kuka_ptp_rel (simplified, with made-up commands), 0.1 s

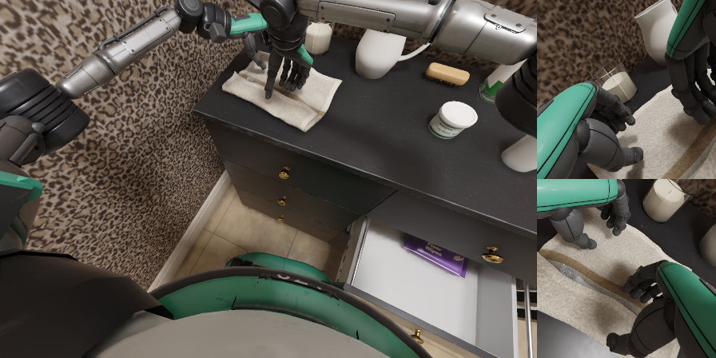R joints 97 4 -93 74 67 -79 96, 552 112 895, -19 23 -95, 91 -32 -26, 58, tips 15 10 124, 21 83 125, 4 83 125, -13 84 122, -28 86 109. L joints 70 44 -62 71 112 -42 -41, 663 156 895, 16 -39 -91, -66 64 -40, 29, tips 14 -20 126, 21 -63 126, 4 -64 126, -12 -64 122, -27 -66 109. Torso joints 220. Base. Head 14 55. Camera 133 18 1249, 42 14 -90, 24 -97 -4

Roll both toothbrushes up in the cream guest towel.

R: PTP_REL {A1 0.37, A2 1.59, A3 -0.20, A4 3.27, A5 -1.29, A6 -0.05, A7 1.78}
R: GRIP(60.2)
R: SET_little({little_x 0.9, little_y 0.7, little_z 0.0})
L: PTP_REL {A1 0.30, A2 3.05, A3 -1.05, A4 3.78, A5 -2.32, A6 1.13, A7 4.99}
L: GRIP(25.2)
L: SET_thumb({thumb_x -0.1, thumb_y -4.1, thumb_z -0.2})
L: SET_index({index_x 0.0, index_y 2.7, index_z 0.0})
L: SET_middle({middle_x 0.0, middle_y 2.5, middle_z 0.0})
L: SET_ring({ring_x 0.0, ring_y 2.5, ring_z 0.0})
L: SET_little({little_x 0.5, little_y 2.5, little_z 0.0})
